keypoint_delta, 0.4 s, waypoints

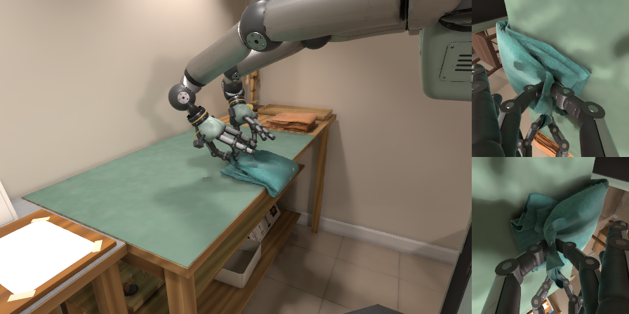R 42 324 943, 25 81 -53, 75 -50 -42, 0, tips 0 -9 146, 23 84 143, 0 9 149, -23 78 145. L -19 325 835, 58 81 7, -76 50 42, 0, tips 0 8 146, 23 -88 141, 0 -10 149, -23 -77 145. Base. Camera 1207, 0 36 93, 100 1 0

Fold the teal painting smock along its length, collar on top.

R499502501504498498497502502t500518491i500504497m500471484r500500500 L499502500503498498497503502t500484492i500500500m500528485r500501500 B500500500
